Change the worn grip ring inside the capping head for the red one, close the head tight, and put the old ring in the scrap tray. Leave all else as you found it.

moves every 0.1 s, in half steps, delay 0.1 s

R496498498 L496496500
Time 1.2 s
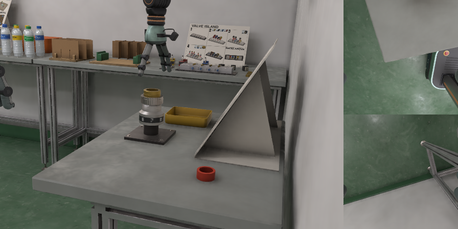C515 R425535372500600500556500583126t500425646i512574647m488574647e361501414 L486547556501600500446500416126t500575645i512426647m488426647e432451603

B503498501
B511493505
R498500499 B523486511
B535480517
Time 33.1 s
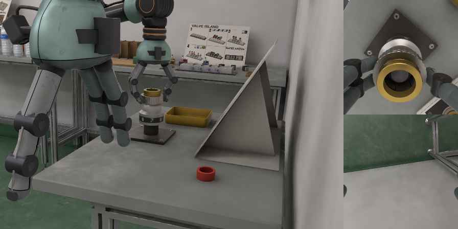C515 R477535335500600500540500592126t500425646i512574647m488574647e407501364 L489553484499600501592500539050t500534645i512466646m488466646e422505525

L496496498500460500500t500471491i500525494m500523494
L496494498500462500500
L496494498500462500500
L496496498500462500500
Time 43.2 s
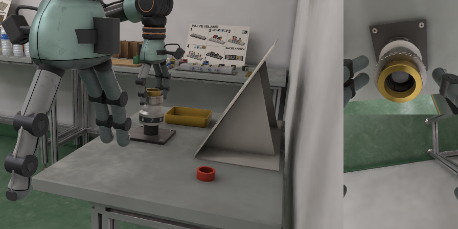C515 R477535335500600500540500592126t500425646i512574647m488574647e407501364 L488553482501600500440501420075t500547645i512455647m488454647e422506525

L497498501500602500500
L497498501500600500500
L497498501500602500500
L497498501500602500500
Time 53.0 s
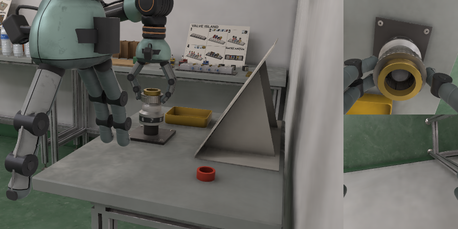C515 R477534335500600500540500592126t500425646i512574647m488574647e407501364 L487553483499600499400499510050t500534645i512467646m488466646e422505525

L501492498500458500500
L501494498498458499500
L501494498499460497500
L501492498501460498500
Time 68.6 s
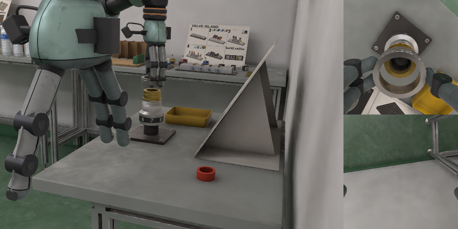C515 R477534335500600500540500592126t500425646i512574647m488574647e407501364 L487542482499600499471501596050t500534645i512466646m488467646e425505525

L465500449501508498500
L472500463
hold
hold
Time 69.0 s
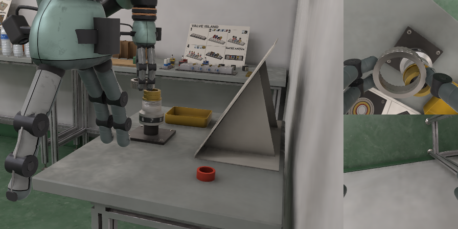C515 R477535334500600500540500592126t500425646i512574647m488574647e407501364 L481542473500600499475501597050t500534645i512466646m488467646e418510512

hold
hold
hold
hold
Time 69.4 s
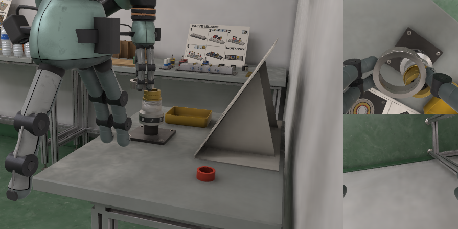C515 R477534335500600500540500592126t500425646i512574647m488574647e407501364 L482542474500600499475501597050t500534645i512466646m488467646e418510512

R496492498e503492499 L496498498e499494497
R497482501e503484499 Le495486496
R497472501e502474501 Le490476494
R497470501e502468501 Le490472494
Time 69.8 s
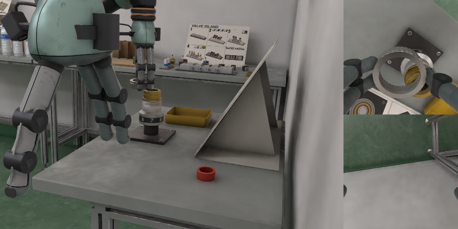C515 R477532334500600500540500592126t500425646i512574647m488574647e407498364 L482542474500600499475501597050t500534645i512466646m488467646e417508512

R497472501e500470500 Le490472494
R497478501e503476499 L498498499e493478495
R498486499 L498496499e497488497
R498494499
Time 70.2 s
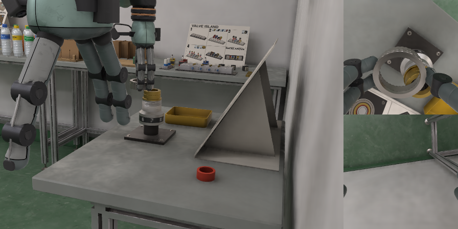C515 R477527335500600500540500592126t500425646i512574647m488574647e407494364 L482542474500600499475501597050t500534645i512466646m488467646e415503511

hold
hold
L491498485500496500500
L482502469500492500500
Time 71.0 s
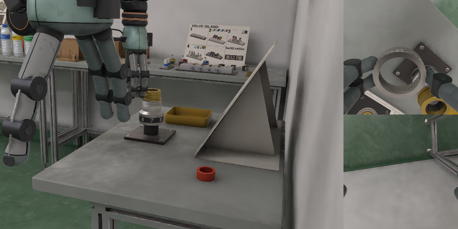C515 R477527334500600500540500592126t500425646i512574647m488574647e407494364 L476546463499600499463501593050t500534645i512466646m488467646e407506495

L483568467501478498500
L489574480500482500500
L495578491498486499500
L496578498498490499500
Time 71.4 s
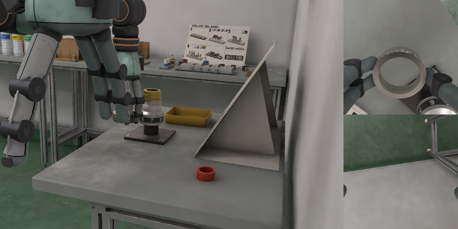C515 R477527334500600500540500592126t500425646i512574647m488574647e407494364 L473563456500600499449500586050t500534645i512466646m488467646e400505484

L497564503498494499500
L497544501
L497530501500498500500
L497518501
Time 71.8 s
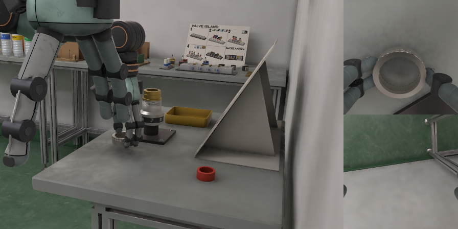C515 R477527334500600500540500592126t500425646i512574647m488574647e407494364 L473573456500600499447501585050t500534645i512466646m488467646e400505486

L499512502
L499510502
L499508502
L499504502
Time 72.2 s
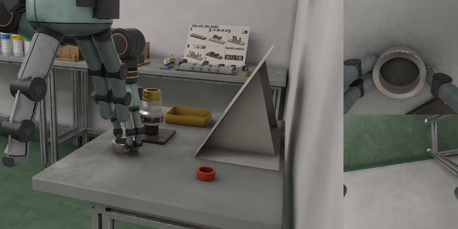C515 R477527334500600500540500592126t500425646i512574647m488574647e407494364 L473576456499600499446500584050t500534645i512466646m488467646e401505486

hold
hold
L497498501
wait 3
Lt500485497i500512498m500512498
Lt500501500i500501500m500501500
Lt500501500i500499500m500499500
Lt500502500i500497500m500497500
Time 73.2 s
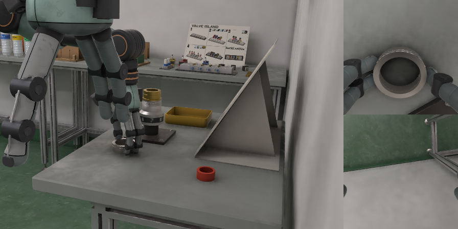C515 R477527334500600500540500592126t500425646i512574647m488574647e407494364 L473577456500600499446501584053t500536645i512466647m488466647e401505487

Lt500502500i500496500m500496500
Lt500507500i500492500m500491500
Lt500509500i500492500m500491500
Lt500507500i500494500m500494500
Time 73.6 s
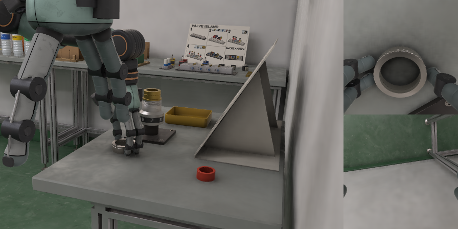C515 R477527334500600500540500592126t500425646i512574647m488574647e407494364 L473577456500600499446501584063t500540645i512460647m488460647e401505487

hold
Li500499500
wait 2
L497482501
L499460502500498500500
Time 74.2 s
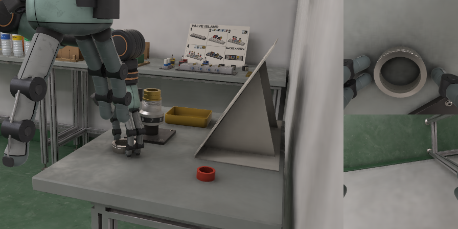C515 R477527334500600500540500592126t500425646i512574647m488574647e407494364 L473576456499600499446500584072t500545645i512456647m488457647e401505486

L500436504501492498500
L502418505500486500500t500499500
L504410510500478500500
L507412516500472500500i500501500m500501500
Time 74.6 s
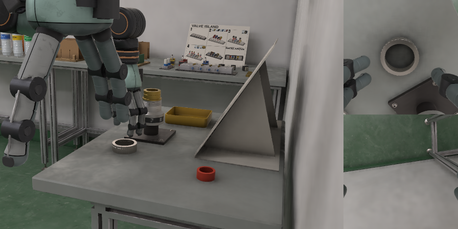C515 R477527334500600500540500592126t500425646i512574647m488574647e407494364 L474560457500600499438501579071t500545645i512456647m488456647e400505486

L511422522502466501500
L515432528502462501500t500499500
L516450535499460502500
L518464540499460502500
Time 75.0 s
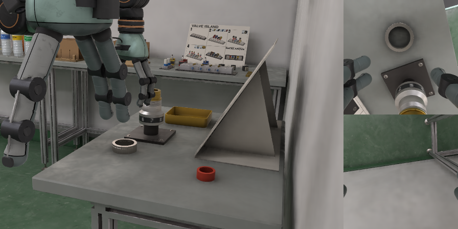C515 R477527334500600500540500592126t500425646i512574647m488574647e407494364 L477547462500600499420500560070t500544645i512457647m488457647e405506492

L520472545500462500500i500501500
L523478548500462500500t500499500
L522486552500460500500m500501500
L523494550500462500500
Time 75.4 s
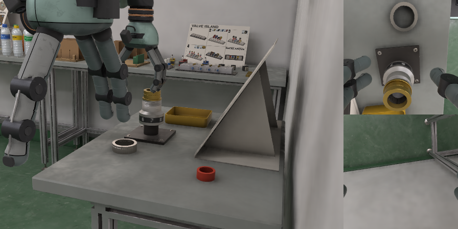C515 R477527334500600500540500592126t500425646i512574647m488574647e407494364 L481542470500600499408500539069t500544645i512457647m488457647e412505504

L523500550500462500500t500495500i500504500m500504500
L524502547500462500500t500499500i500501500m500501500
L519504538500468500500i500501500
L511504526500476500500
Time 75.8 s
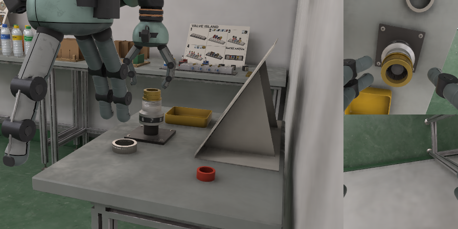C515 R477527335500600500540500592126t500425646i512574647m488574647e407494364 L486542480500600500401500513065t500541645i512459647m488459647e420500521

L503502514
hold
hold
L498496499
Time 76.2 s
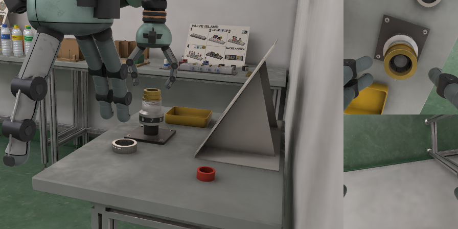C515 R477527335500600500540500592126t500425646i512574647m488574647e407494364 L487543483500600500400500505066t500542645i512459647m488459647e422497526

L498498499t500499500m500501500
L498504499
L497512501i500501500
L497520501t500495500i500504500m500503500
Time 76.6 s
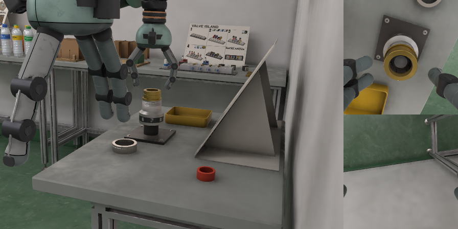C515 R477527335500600500540500592126t500425646i512574647m488574647e407494364 L487544483500600500400500505065t500542645i512459647m488459647e422497526

L496524500t500499500i500502500m500502500
L496520498498500499500t500495500i500503500m500504500
L498514499t500501500i500499500m500501500
L498508499i500499500m500499500
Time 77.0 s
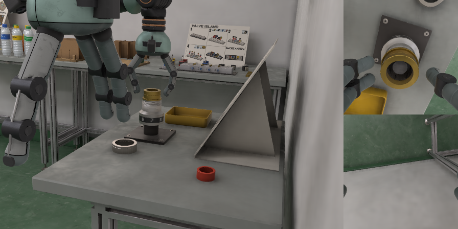C515 R477527334500600500540500592126t500425646i512574647m488574647e407494364 L487548483500600499400500505059t500538645i512462647m488462647e420498524

L498502499i500499500m500499500
Lm500499500
hold
Lt500497500i500504500m500503500
Lt500493500i500506500m500506500
Lt500497500i500503500m500503500
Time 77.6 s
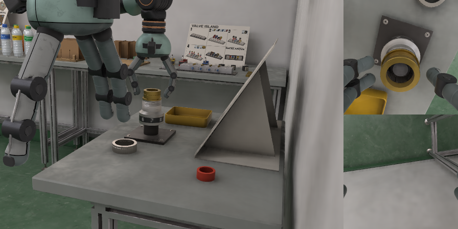C515 R477527334500600500540500592126t500425646i512574647m488574647e407494364 L487549482500600499400500505059t500539645i512462647m488462647e420498524

Lt500490499i500507499m500508499
Lt500497500i500504500m500504500
Lt500489500i500512500m500512500
Lt500490501i500511501m500511501
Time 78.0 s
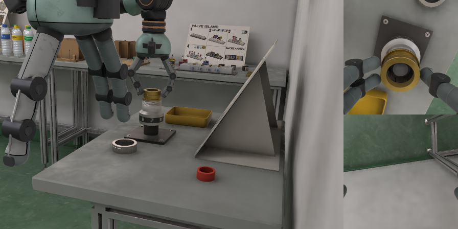C515 R477527334500600500540500592126t500425646i512574647m488574647e407494364 L487549482500600499400500505045t500531645i512468646m488469646e420498524

Lt500496500i500503500m500503500
Lt500487496i500509497m500509497
Lt500474489i500519493m500519493
Lt500467484i500525490m500525490
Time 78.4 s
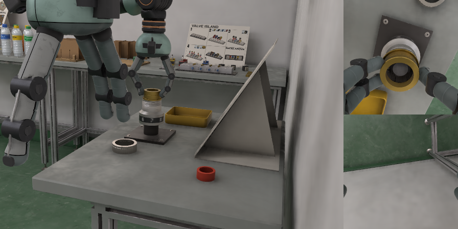C515 R477527334500600500540500592126t500425646i512574647m488574647e407494364 L487549483500600499400500505037t500527645i512473647m488473647e420498524

hold
Lt500466484i500528490m500528490
L498496499
Lt500467485
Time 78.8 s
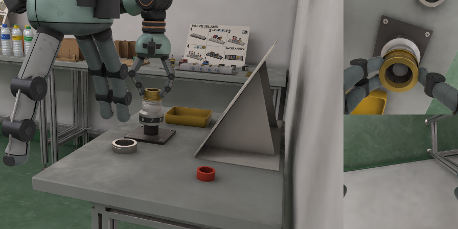C515 R477527335500600500540500592126t500425646i512574647m488574647e407494364 L487549483500600499400500505035t500525645i512473646m488474646e420498524

hold
hold
L498494499
L498492499
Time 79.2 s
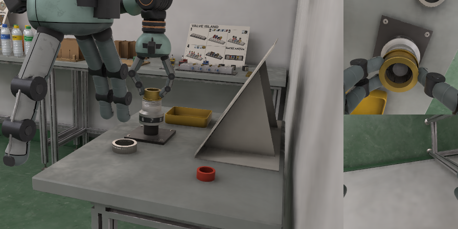C515 R477527335500600500540500592126t500425646i512574647m488574647e407494364 L487549483500600499400500505035t500525645i512473646m488474646e420498524

L498490499
L497488501
L497488501
L497486501
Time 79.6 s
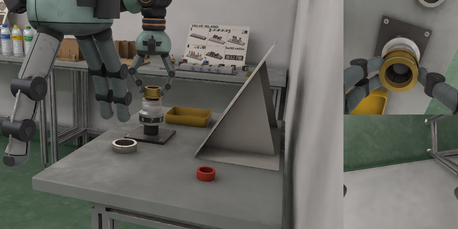C515 R477527334500600500540500592126t500425646i512574647m488574647e407494364 L487547483500600499400500505035t500525645i512473646m488474646e421498525

L496486498
L498484499
L498484499
L500480500
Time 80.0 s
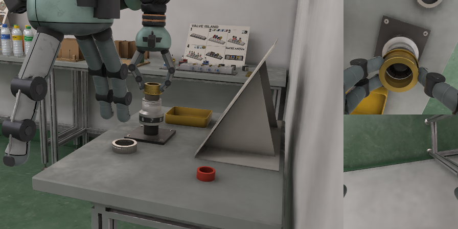C515 R477527334500600500540500592126t500425646i512574647m488574647e407494364 L487545482500600499400500505035t500525645i512473646m488474646e422497526

L499480502
L497480501
L498484499
L498486499
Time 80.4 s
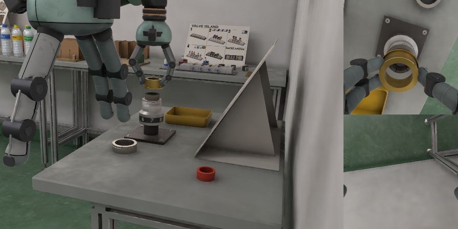C515 R477527335500600500540500592126t500425646i512574647m488574647e407494364 L487541483500600499400500505035t500525645i512473646m488474646e423497527

L497490501
hold
hold
hold
L499498487500508500500
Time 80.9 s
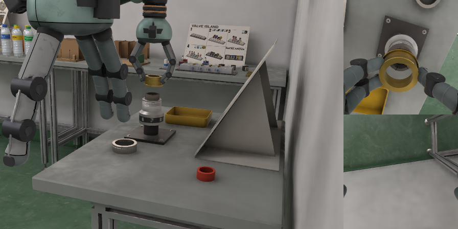C515 R477527335500600500540500592126t500425646i512574647m488574647e407494364 L488540483500600499400500505035t500525645i512473646m488474646e424496528

L503500471500516500500
L508502454500526500500
L511506442500534500500
L510510433500540500500
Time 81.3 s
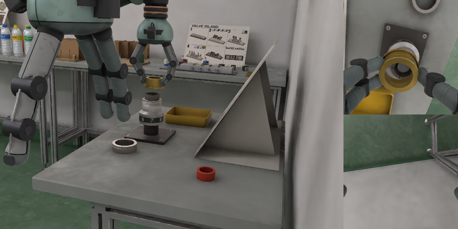C515 R477527335500600500540500592126t500425646i512574647m488574647e407494364 L489541478500600499401500515035t500525645i512473646m488474646e423500519

L510516433501540498500
L510522428501540498500
L511528427500538500500
L511534427500538500500
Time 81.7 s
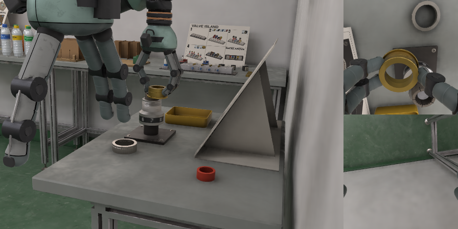C515 R477527334500600500540500592126t500425646i512574647m488574647e407494364 L491545464500600499410500543035t500525645i512473646m488474646e422505497

L509542430501538498500
L508550438501536498500
L507558447498534499500
L505566461498530499500
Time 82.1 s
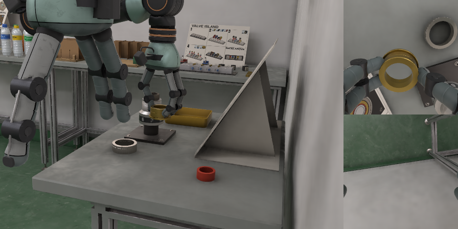C515 R477527334500600500540500592126t500425646i512574647m488574647e407494364 L494554449499600500424500565035t500525645i512473646m488474646e422505480

L504572474499526497500
L502562486501518498500
L499544491500510500500
L500530496
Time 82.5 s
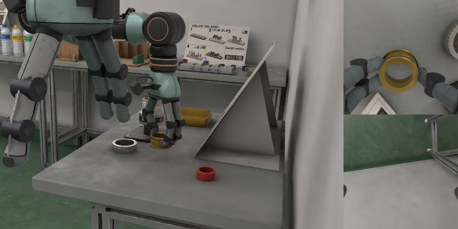C515 R477527334500600500540500592126t500425646i512574647m488574647e407494364 L495569443499600500438499579035t500525645i512473646m488474646e424504475

L500522500
L499516502
L497512501
L497508501
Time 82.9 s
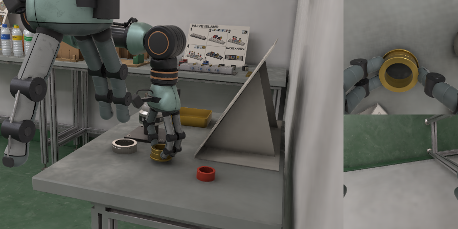C515 R477527334500600500540500592126t500425646i512574647m488574647e407494364 L495574442499600500439499579035t500525645i512473646m488474646e424504475

L497504501
L497502501
hold
hold
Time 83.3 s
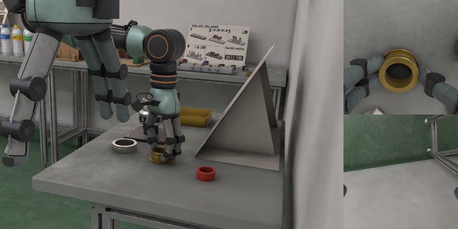C515 R477527334500600500540500592126t500425646i512574647m488574647e407494364 L495575442499600500439500579035t500525645i512473646m488474646e425504475

hold
L499502502t500475490i500521493m500522493
Lt500491497i500508498m500508498
Lt500501500i500499500m500499500
L497502501t500502500i500498500m500498500
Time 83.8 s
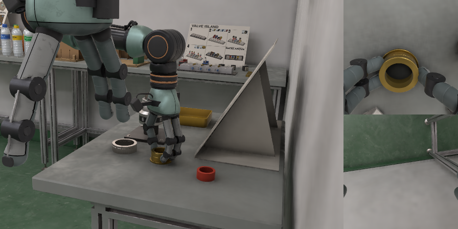C515 R477527334500600500540500592126t500425646i512574647m488574647e407494364 L495575442499600499439500579036t500527645i512473646m488473646e425504475

Lt500503500i500497500m500497500
Lt500503500i500496500m500496500
Lt500511500i500490500m500490500
Li500492500
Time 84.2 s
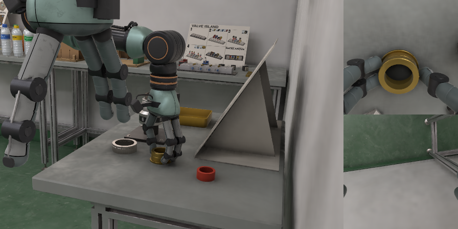C515 R477527334500600500540500592126t500425646i512574647m488574647e407494364 L495576442499600500439500579047t500532645i512468646m488468646e425504475

Lt500507501m500494500
Li500498500
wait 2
L500480500
L497458501498498499500
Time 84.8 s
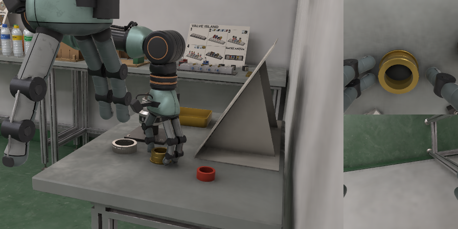C515 R477527334500600500540500592126t500425646i512574647m488574647e407494364 L495576442499600500439500579059t500539646i512462646m488462646e424504475

L493434506500490500500
L491420511500482500500i500501500m500501500
L493416527500472500500
L491426544500466500500t500499500
